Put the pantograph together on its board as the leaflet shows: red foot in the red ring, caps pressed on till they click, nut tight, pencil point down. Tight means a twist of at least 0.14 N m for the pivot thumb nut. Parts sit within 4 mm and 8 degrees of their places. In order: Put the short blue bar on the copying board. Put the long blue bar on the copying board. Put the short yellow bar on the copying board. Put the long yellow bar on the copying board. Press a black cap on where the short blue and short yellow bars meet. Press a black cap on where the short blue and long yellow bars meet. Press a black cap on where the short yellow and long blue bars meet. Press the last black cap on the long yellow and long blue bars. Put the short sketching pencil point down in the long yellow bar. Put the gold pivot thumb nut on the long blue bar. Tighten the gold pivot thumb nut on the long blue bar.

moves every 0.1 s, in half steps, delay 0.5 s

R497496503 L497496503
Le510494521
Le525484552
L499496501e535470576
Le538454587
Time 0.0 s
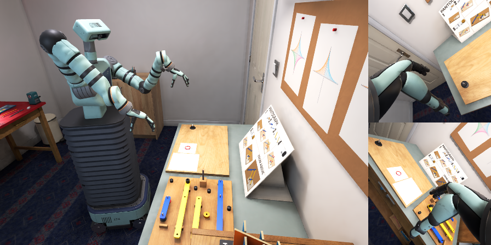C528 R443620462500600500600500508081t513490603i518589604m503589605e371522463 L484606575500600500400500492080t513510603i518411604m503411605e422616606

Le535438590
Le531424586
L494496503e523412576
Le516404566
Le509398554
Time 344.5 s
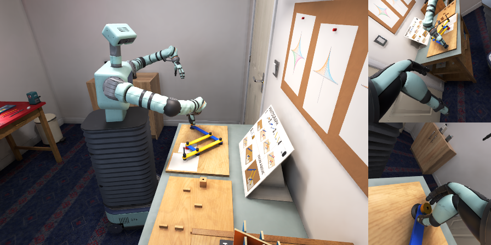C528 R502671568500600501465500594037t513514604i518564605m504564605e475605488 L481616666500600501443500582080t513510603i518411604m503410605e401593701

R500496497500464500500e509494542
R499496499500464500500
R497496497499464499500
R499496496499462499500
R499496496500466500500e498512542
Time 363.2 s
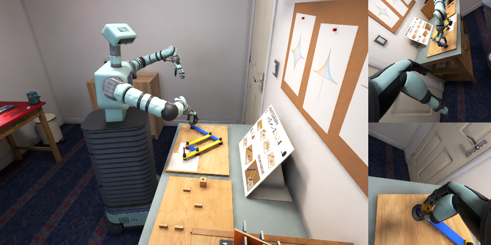C528 R502672569500600500586500552016t513524604i517552605m503554605e473610484 L481616666500600501443500582080t513510603i518411604m503410605e402593701

R501498493497538500500
R501498493499538499500
R501498493499538499500
R501498493497538500500
R501498493499536501500
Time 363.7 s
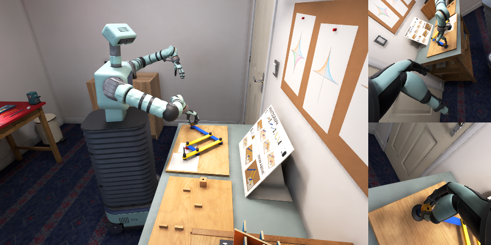C528 R503672569500600501598500519016t513524604i517551605m503554605e473614490 L481616666500600501443500582080t513510603i518411604m503410605e402593701

R501498493500536500500e502504533
R501498493499538499500
R500498494497530500500
hold
hold
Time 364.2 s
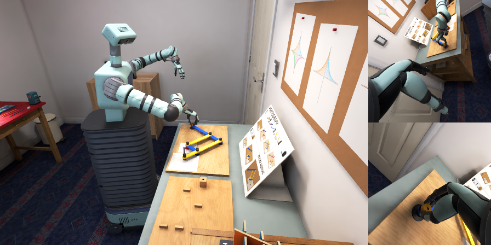C528 R503672569500600500598500483016t513524604i517551605m503554605e473618498 L481616666500600501443500582080t513510603i518411604m503410605e402593701

hold
Rt500508498i500496499m500498499
Rt499500500i500499500m500499500
Rt500499500i500501500m500501500
Rt500499500i500502500m500502500
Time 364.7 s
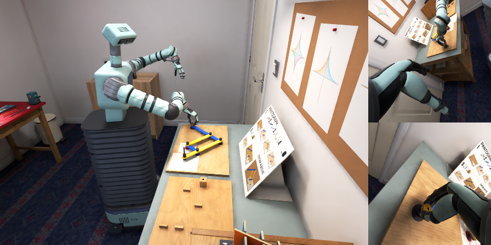C528 R504672569500600500590500457016t513524604i517551605m503554605e473619505 L481616666500600501443500582080t513510603i518411604m503410605e402593701

R497498494t500499500i500503500m500503500
Rt499498500i500503500m500503500
Rt499493499i500510500m500508500
Rt499492499
Rt500495500i500507500
Rt500499500
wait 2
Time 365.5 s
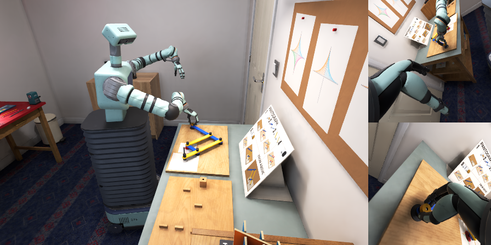C528 R504672568500600500590500457024t513519605i518555605m503557605e473619504 L481616666500600501443500582080t513510603i518411604m503410605e402593701

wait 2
R499496499500484500500
R499496499500468500500
R497496497500464500500
R497496497501464499500
R499498499501464499500
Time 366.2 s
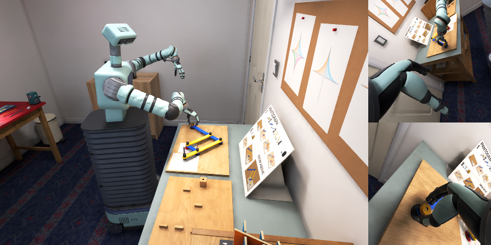C528 R504672568500600500590500457037t512514604i518564605m503564605e473619504 L481616666500600501443500582080t513510603i518411604m503410605e401593701

R497498500500462500500
R497496500500462500500
R499496499501464501500
R499496499501464501500e503480475
R496496499500464500500
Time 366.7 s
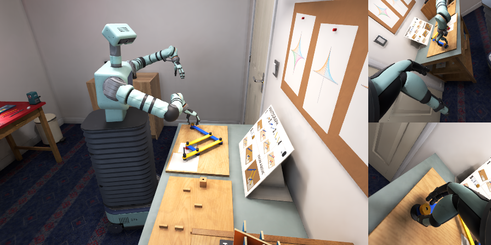C528 R504672569500600500599500485037t512514604i518564605m503564605e473618498 L481616666500600501443500582080t513510603i518411604m503410605e401593701

R497496497500464500500
R499498496501464501500
R497498497503464500500
R496498499503462500500
R497496497500462500500
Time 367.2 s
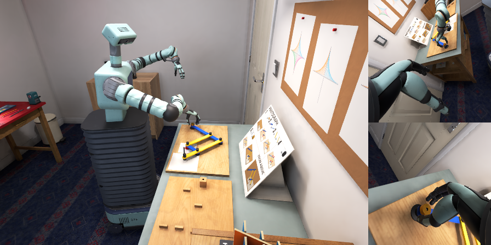C528 R503672569500600499598500521037t512514604i518564605m503564605e473614491 L481616666500600501443500582080t513510603i518411604m503410605e401593701

R497496497500464500500
R496496499501464501500
R496496499501464501500
R497496497500464500500e507472496
R499498499500462500500
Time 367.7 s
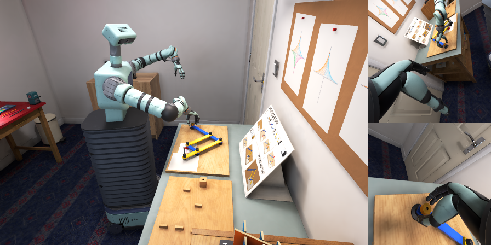C528 R503672569500600500584500554037t512514604i518564605m503564605e472610484 L481616666500600501443500582080t513510603i518411604m503410605e401593701

R499498496500464500500
R499498496500464500500
R497498497500462500500
R499498499500462500500
R500496497500464500500
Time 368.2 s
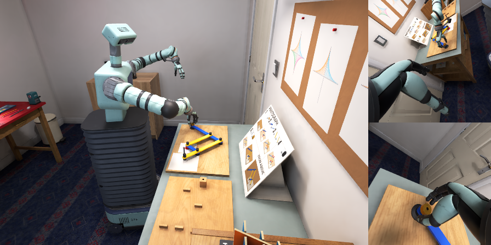C528 R502672569500600500560500580037t512514604i518564605m503564605e473605481 L481616666500600501443500582080t513510603i518411604m503410605e401593701

R497496497501464501500
R496496499500462500500
R496498499500462500500
R497498497500462500500
R497498497500462500500
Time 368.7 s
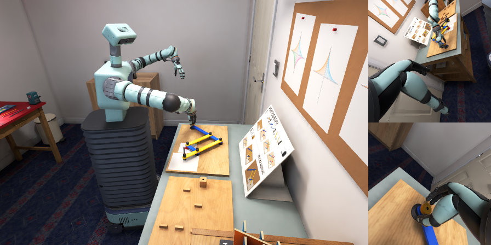C528 R502672569501600500529500596037t512514604i518564605m503564605e475597483 L481616666500600501443500582080t513510603i518411604m503410605e401593701

R497498497500462500500
R499498496500464500500
R499498496500464500500
R500498497500462500500
R499498499500462500500
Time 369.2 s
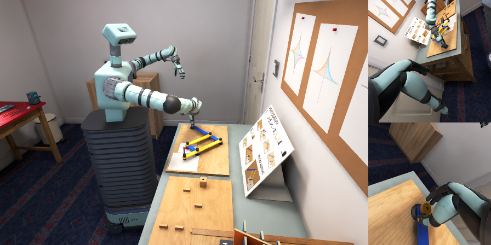C528 R502672568500600500490500599037t512514604i518564605m503564605e475602485 L481616666500600501443500582080t513510603i518411604m503410605e401593701

R497496497500464500500
R497496497499464499500
R499496499499464499500
R499496499500464500500
R497496497500464500500
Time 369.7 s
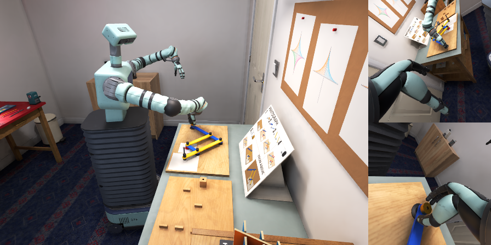C528 R502672568500600501458500591037t512514604i518564605m503564605e475606489 L481616666500600501443500582080t513510603i518411604m503410605e401593701

R497496497500464500500
R497496497500464500500
R499498499499464499500
R500498497499466499500
R499498496500478500500
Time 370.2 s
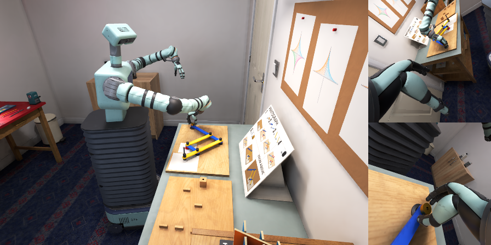C528 R502672568500600501430499571037t512514604i518564605m503564605e477608498 L481616666500600501443500582080t513510603i518411604m503410605e401593701

hold
hold
R499496499
hold
Rt500505500i500495500m500496500
